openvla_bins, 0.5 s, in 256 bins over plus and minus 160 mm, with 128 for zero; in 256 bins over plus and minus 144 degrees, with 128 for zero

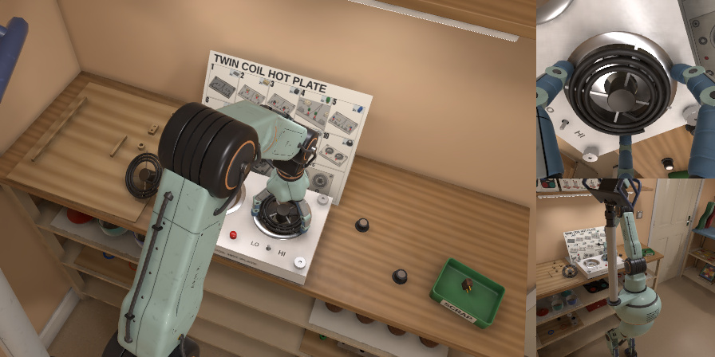R 40 72 1138, -5 58 81, 99 -10 13, 120, tips 0 -72 147, 56 31 147, -60 34 147. Base. Camera 1030, 5 -60 -80

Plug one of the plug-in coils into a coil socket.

128 127 127 128 128 128 225 128 106 126 153 143 129 100 146 128 128 128 128
